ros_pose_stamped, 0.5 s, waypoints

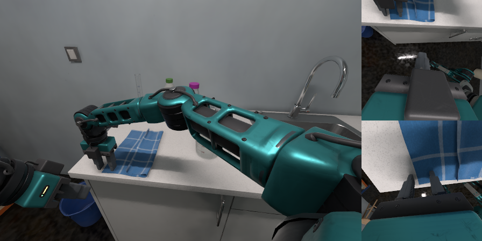R 586 -73 15, 0 0 -100, -69 -72 0, 40. L 420 -1 120, 15 -52 -84, -84 -51 17, 0. Camera 111 -56 438, 68 -53 -51, -62 -79 0
right_pose: {position: {x: 0.5863, y: -0.0731, z: 0.0149}, orientation: {x: -0.928, y: 0.372, z: 0.001, w: 0.002}}
right_gripper: {position: 0.0399}
left_pose: {position: {x: 0.4203, y: -0.0012, z: 0.1196}, orientation: {x: 0.847, y: -0.450, z: 0.196, w: 0.204}}
left_gripper: {position: 0.0000}

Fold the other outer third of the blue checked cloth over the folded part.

right_pose: {position: {x: 0.5865, y: -0.0740, z: 0.0115}, orientation: {x: -0.928, y: 0.372, z: 0.000, w: 0.002}}
left_pose: {position: {x: 0.4202, y: -0.0011, z: 0.1196}, orientation: {x: 0.846, y: -0.451, z: 0.196, w: 0.205}}
